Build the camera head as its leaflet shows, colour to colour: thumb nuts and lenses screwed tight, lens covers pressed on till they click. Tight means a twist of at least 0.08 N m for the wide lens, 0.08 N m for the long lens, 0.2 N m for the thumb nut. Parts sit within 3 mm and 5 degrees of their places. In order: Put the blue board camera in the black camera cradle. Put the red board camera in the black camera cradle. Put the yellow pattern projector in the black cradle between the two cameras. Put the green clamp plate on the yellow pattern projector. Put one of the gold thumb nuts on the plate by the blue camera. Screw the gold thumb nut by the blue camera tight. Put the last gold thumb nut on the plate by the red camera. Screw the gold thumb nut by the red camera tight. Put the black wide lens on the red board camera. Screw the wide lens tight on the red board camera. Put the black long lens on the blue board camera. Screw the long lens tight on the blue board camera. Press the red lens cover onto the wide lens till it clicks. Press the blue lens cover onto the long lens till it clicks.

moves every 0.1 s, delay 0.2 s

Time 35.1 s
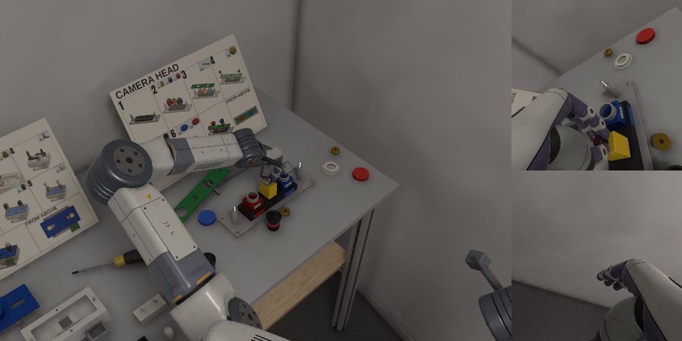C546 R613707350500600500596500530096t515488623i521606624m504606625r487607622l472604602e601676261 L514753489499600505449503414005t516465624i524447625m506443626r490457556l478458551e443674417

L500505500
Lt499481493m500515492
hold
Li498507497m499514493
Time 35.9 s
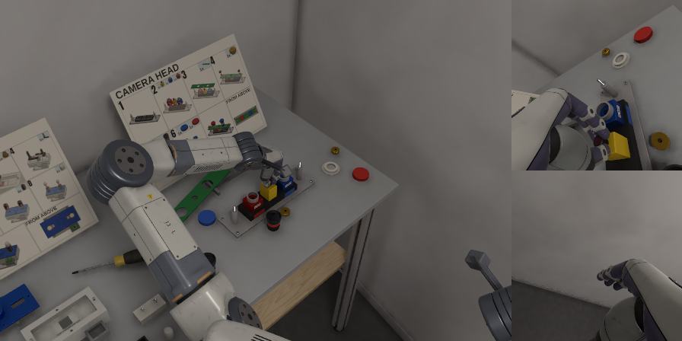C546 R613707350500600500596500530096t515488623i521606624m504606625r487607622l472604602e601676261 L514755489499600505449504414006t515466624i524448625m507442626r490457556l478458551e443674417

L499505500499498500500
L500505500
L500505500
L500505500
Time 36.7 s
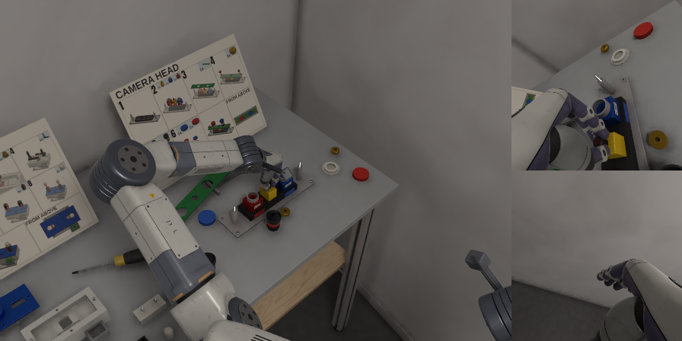C546 R613707350500600500596500530096t515488623i521606624m504606625r487607622l472604602e601676261 L514758489499600504450503413007t515467625i523447625m507443626r490457556l478458551e444675418

hold
Lt500492498i500501499m499506497
Lt500499500i500500501m500501500
Lt500502500i500498500m500498500
Lt500504500i500496500m500496500
Lt500510499i501488499m500489499r500501502l500501501
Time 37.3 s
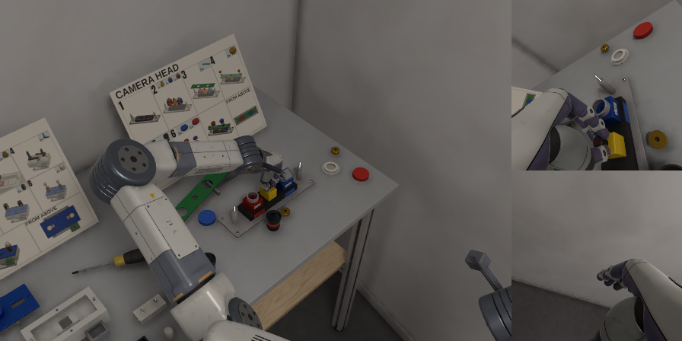C546 R613707350500600500596500530096t515488623i521606624m504606625r487607622l472604602e601676261 L514758489499600504450503413009t515468625i523446626m506442626r490457556l478458551e444675418

Li501486499m500489499r500500504l500500503
Lt500504499i500489500m500493499r500501504l500501504
Lt500499500i500495501m500499500r500503504l501503504
L500499500i500499501r500502504l501502505
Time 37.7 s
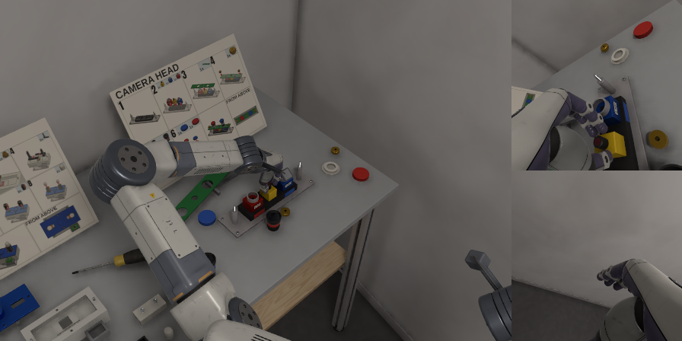C546 R613707350500600500596500530096t515488623i521606624m504606625r487607622l472604602e601676261 L514758489499600504450503413029t515477624i524434624m506431625r490457559l478459553e444675419

Lr500502504
L498494500500497499500r500500502
L496486500500493499500r500500502l500500501
L491482500499487499500l500500501
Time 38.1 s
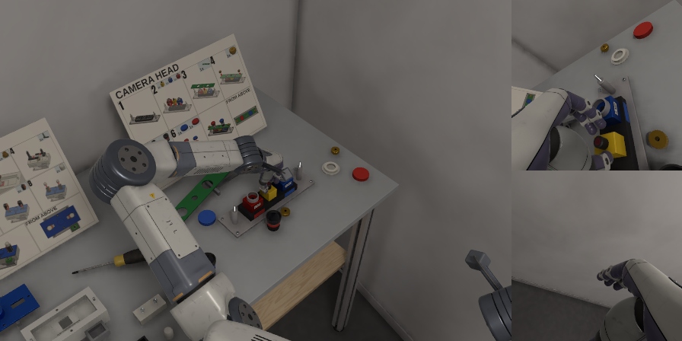C546 R613707350500600500596500530096t515488623i521606624m504606625r487607622l472604602e601676261 L514758489499600504450503413028t515475624i524431626m506431625r490460564l479461558e444675418

L484487500499483500500r500500502
L478494500499481500500
L475498500499480499500
L474500500499480499500
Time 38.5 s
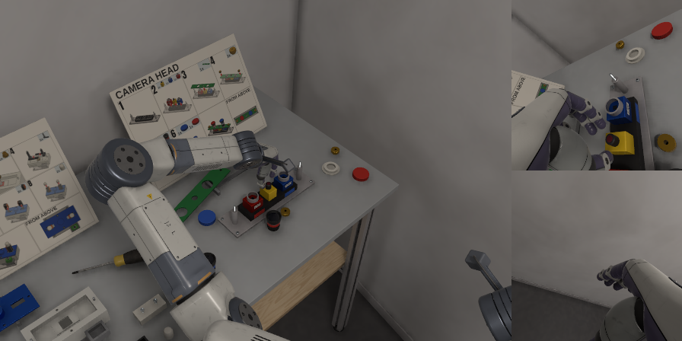C546 R613707350500600500596500530096t515488623i521606624m504606625r487607622l472604602e601676261 L509752489500600503467503406028t515475624i524432626m506431625r490460566l478461559e444670414

L475500500499480499500
L475501499499480499500
L475502499499480499500
L475503500500480499500
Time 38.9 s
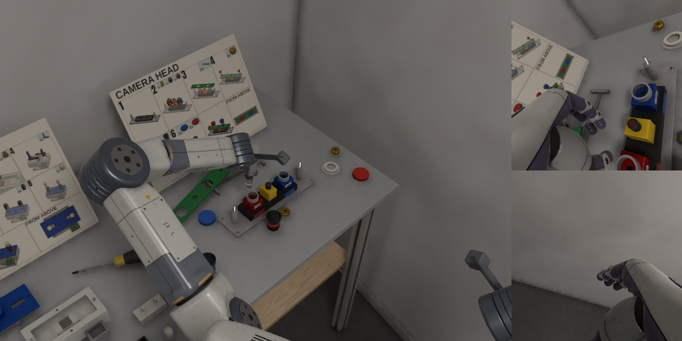C546 R613707350500600500596500530096t515488623i521606624m504606625r487607622l472604602e601676261 L498752489501600501499501400028t515475624i524432626m506431625r490460566l478461560e443668411

L475503500500480499500
L474504500499480499500
L475504500499480499500
L475504500500480499500
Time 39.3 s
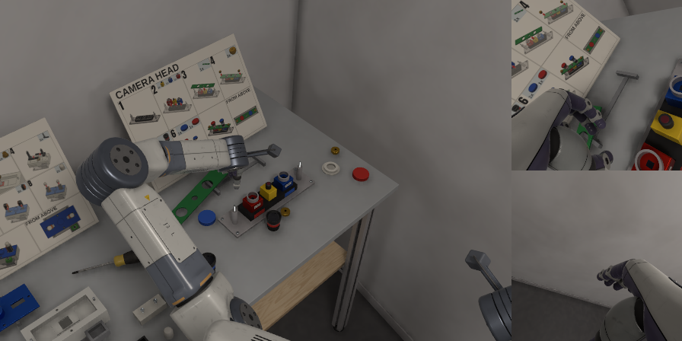C546 R613707350500600500596500530096t515488623i521606624m504606625r487607622l472604602e601676261 L488753489503600501526501403028t515475624i524432626m506431625r490460566l478461560e443666410

L476504499500480499500e505495500
L476504499500480499500
L476505499500480499500
L475505500500480499500
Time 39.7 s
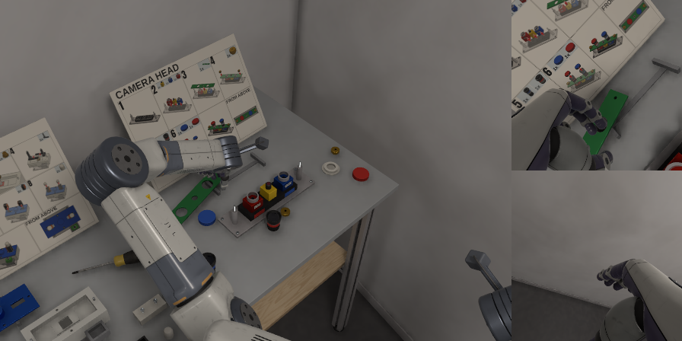C546 R613707350500600500596500530096t515488623i521606624m504606625r487607622l472604602e601676261 L479755488504600502549500413028t515475624i524432626m506431625r490460566l478461560e444665410

L475506500500480499500
L476507500500480499500
L478508499500481499500
L483506499500485499500
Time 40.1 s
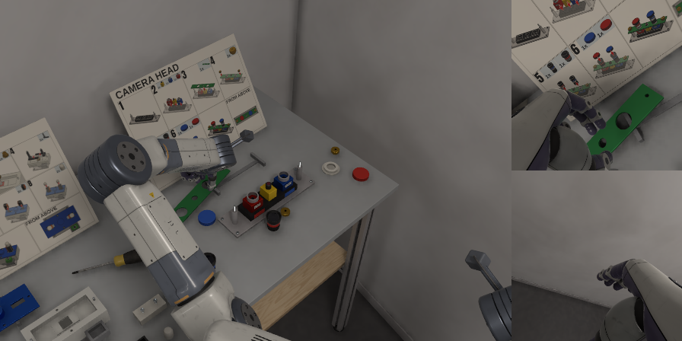C546 R613707350500600500596500530096t515488623i521606624m504606625r487607622l472604602e601676261 L469757488505600503571499430028t515475624i524432626m506431625r490460566l478461560e445665411

hold
hold
hold
L501509501t500506500i500494500m500494500
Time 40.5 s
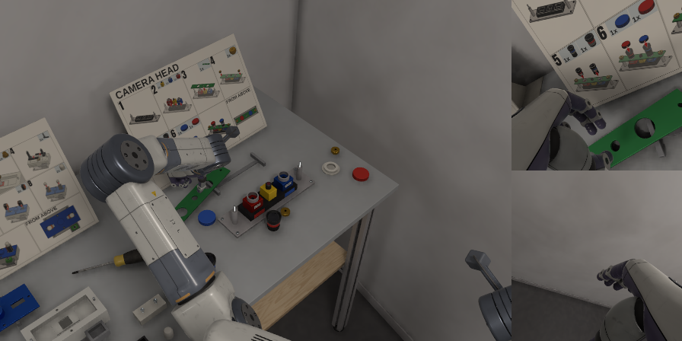C546 R613707350500600500596500530096t515488623i521606624m504606625r487607622l472604602e601676261 L464759488506600504582498443028t515475624i524432626m506431625r490460566l478461560e445666412

L501518501t500518500i500482500m500482500
L500524501t500518500i500482500m500482500
L500524501501499500500
L500521500
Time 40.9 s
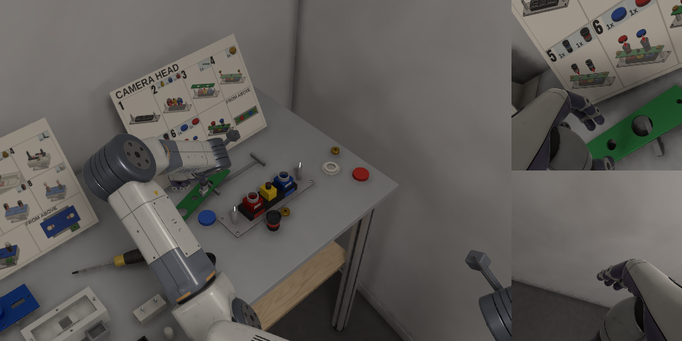C546 R613707350500600500596500530096t515488623i521606624m504606625r487607622l472604602e601676261 L464765488506600504582498443057t515489625i524417626m506417626r490460566l478461560e446668414

L500516500
L500509500
L500504500
hold
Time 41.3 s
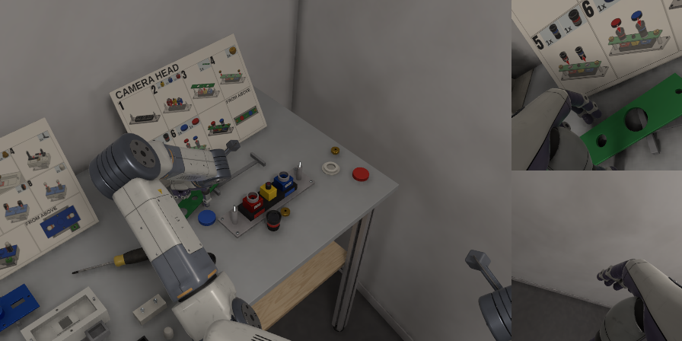C546 R613707350500600500596500530096t515488623i521606624m504606625r487607622l472604602e601676261 L464771489506600505582498443066t515494624i524413626m506412625r490460566l478461560e447671418

hold
Lt500494500i500504500m500505500
hold
Lt500494500i500504500m500505500
Lt500495500i500505500m500505500
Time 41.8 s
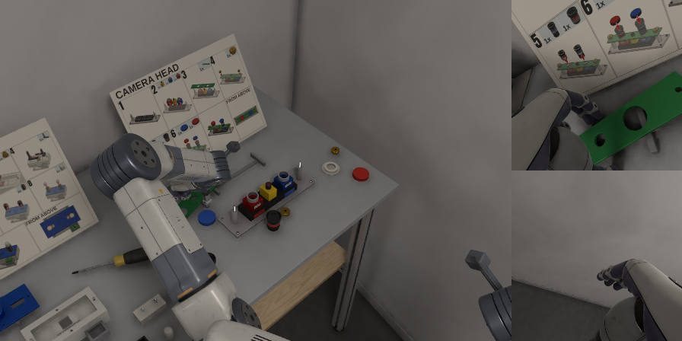C546 R613707350500600500596500530096t515488623i521606624m504606625r487607622l472604602e601676261 L464772489506600505582498444059t515490624i524415626m506416626r490460566l478461560e447671418

Lt500496500i500505500m500505500
Lt500496500i500505500m500505500
Lt500496500i500505500m500505500
Lt500496500i500505500m500501500
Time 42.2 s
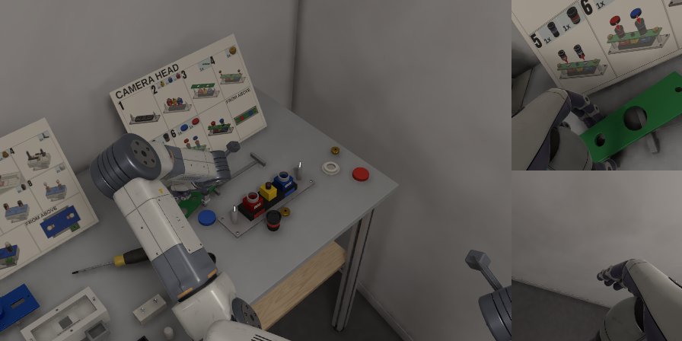C546 R613707350500600500596500530096t515488623i521606624m504606625r487607622l472604602e601676261 L464772489506600505583498444048t515485624i524421626m506422626r490460566l478461560e447671418

Lt500501500i500506500
Lt500495500i500503500m500504499r500500499
Lt501483497i499507498m500509497r500500498l501500498
Lt502472493i498511497m499513496r500500497
Lt503471492i498513497m499513496r500500497l501500497
Lt503471492i499515497m499515496r500500497
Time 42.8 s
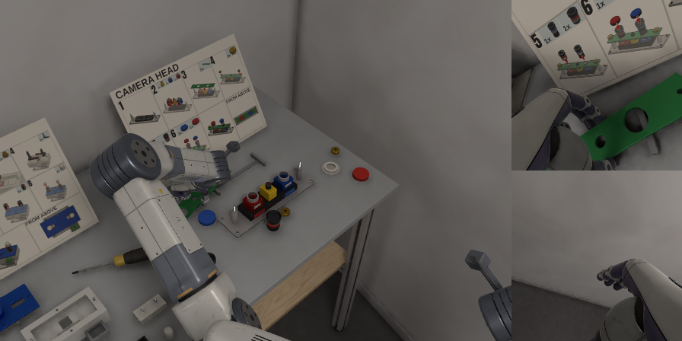C546 R613707350500600500596500530096t515488623i521606624m504606625r487607622l472604602e601676261 L464772489506600505583498444043t515482624i524425625m506425625r490460564l479461558e447671418

Lm500515496r500500497l501500497
L500499500r500500497
Lr500500497l500500498
L500497500t502471492r500499497l500500498
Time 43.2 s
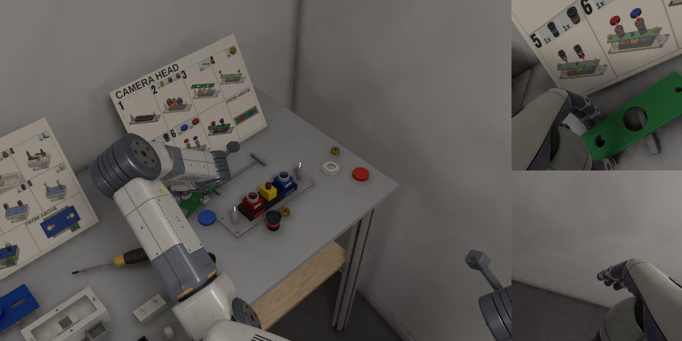C546 R613707350500600500596500530096t515488623i521606624m504606625r487607622l472604602e601676261 L464772489506600505582498444042t515482624i524425625m506425625r490460561l480461555e447671418

L500496500
L500493500l500499498
L501490500r499499498
L504481500500502501500
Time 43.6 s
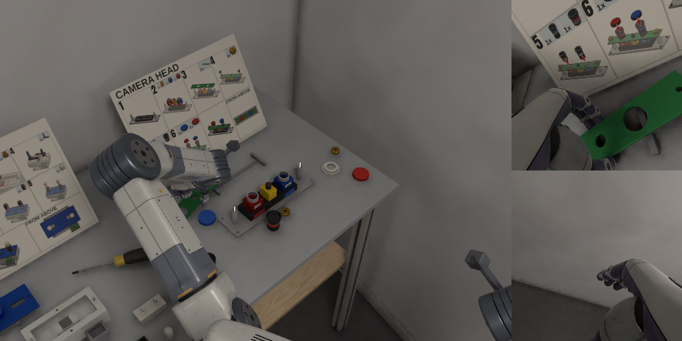C546 R613707350500600500596500530096t515488623i521606624m504606625r487607622l472604602e601676261 L464770489506600505583498444042t515482624i524425625m506425625r491460558l479460553e446670417

L511473500499503501500
L526470500499504501500r500498499l500499499
L541472500499506501500
L552476500498507502500
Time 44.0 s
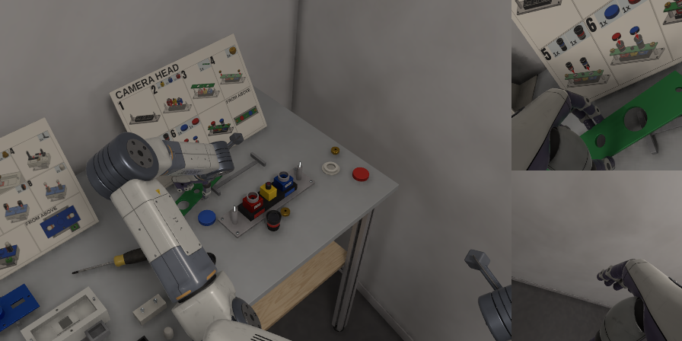C546 R613707350500600500596500530096t515488623i521606624m504606625r487607622l472604602e601676262 L468761489505600504581499441042t515482624i524425625m506425625r490459556l479459551e447667414

L555481501498507502500
L556485501499507502500
L557487501499507502500
L555491500499507501500
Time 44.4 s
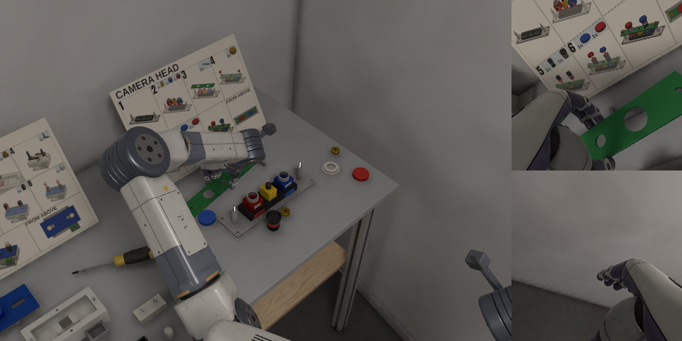C546 R613707350500600500596500530096t515488623i521606624m504606625r487607622l472604602e601676262 L490753489502600502574500433042t515482624i524425625m506425625r490457556l478459551e453667419

L552496500499506501500
L541504500499505501500
L529509500499504501500
L514508501
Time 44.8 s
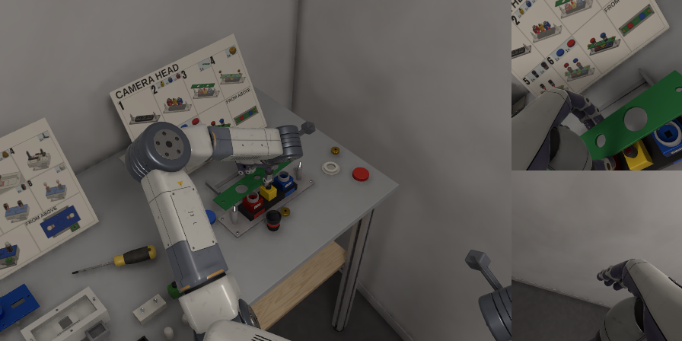C546 R613707350500600500596500529096t515488623i521606624m504606625r487607622l472604602e601676262 L511752488499600500568501427042t515482624i524425625m506425625r490457556l478459551e462673428

hold
hold
L500499499
hold
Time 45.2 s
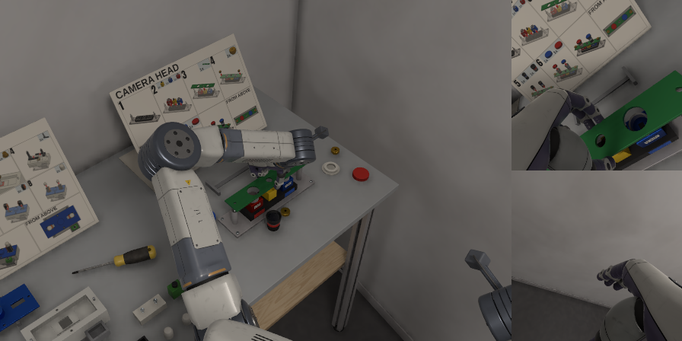C546 R613707350500600500596500530096t515488623i521606624m504606625r487607622l472604602e601676262 L514753489499600500567500426042t515482624i524425625m506425625r490457556l478459551e464675430

L500501500
L499502500499501500500
L499504500498501499500
L500505500
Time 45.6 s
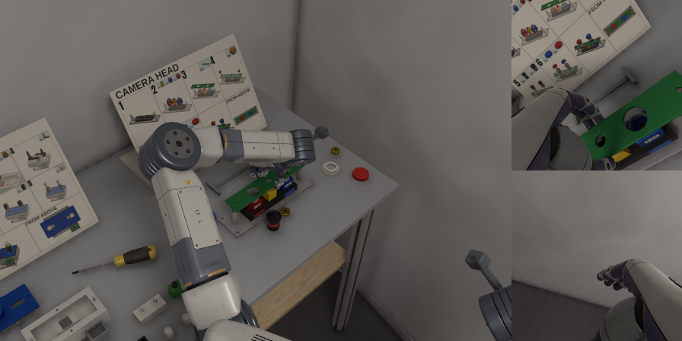C546 R613707350500600500596500530096t515488623i521606624m504606625r487607622l472604602e601676261 L514754489499600500567500426042t515482624i524425625m506425625r490457556l478459551e464675430

L500505500
hold
hold
hold
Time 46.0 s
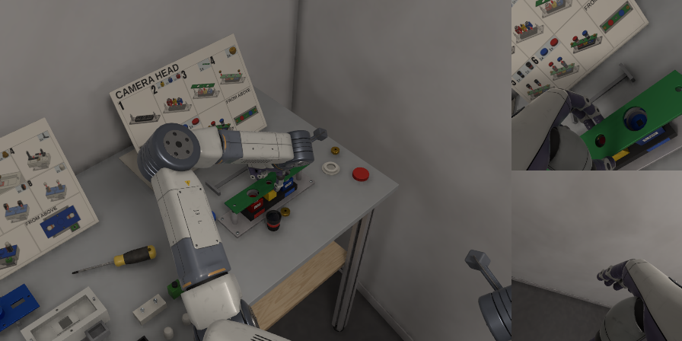C546 R613707350500600500596500530096t515488623i521606624m504606625r487607622l472604602e601676261 L514756489500600498567499425042t515482624i524425625m506425625r490457556l478459551e464676431

L499501500500500501500
L499503501500499502500
hold
hold
hold
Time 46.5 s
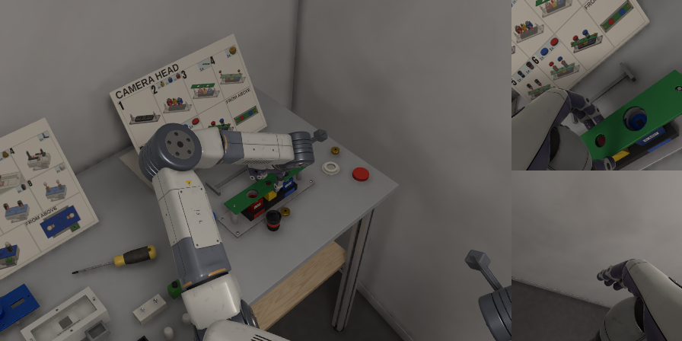C546 R613707350500600500596500530096t515488623i521606624m504606625r487607622l472604602e601676261 L513757489499600498567500426042t515482624i524425625m506425625r490457556l478459551e464677431

hold
hold
L500502499
L501505499499500499500
hold
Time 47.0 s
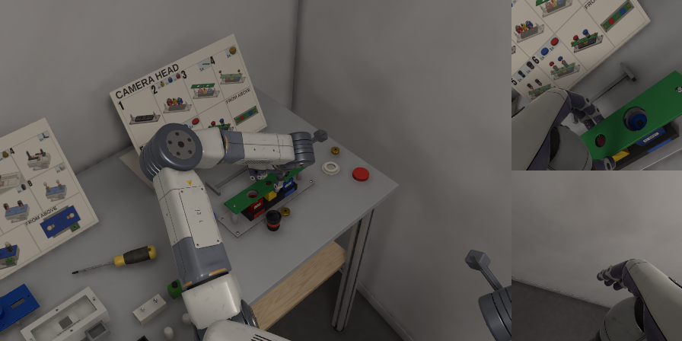C546 R613707350500600500596500530096t515488623i521606624m504606625r487607622l472604602e601676261 L513757489499600498567500426042t515482624i524425625m506425625r490457556l478459551e464677431

hold
hold
hold
L500502500501500500500
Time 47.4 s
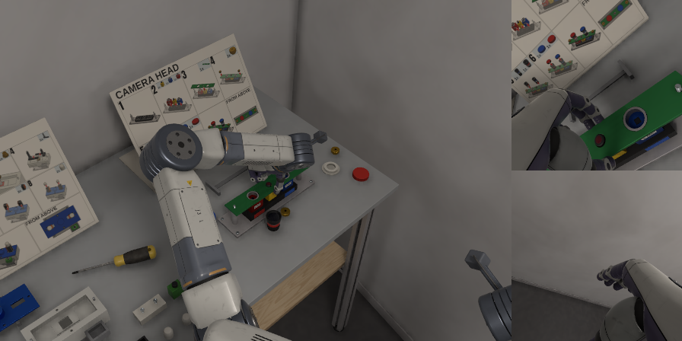C546 R613707350500600500596500530096t515488623i521606624m504606625r487607622l472604602e601676261 L514758489499600497567498426042t515482624i524425625m506425625r490457556l478459551e464677432

L500504500
L499505500
L499504500e503499500
L500503500
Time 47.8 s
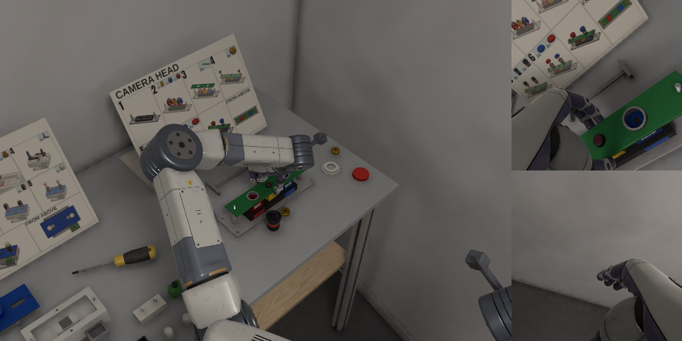C546 R613707350500600500596500530096t515488623i521606624m504606625r487607622l472604602e601676261 L513759489499600498567499426042t515482624i524425625m506425625r490457556l478459551e465678432

hold
hold
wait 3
Le495508502
Le490516504
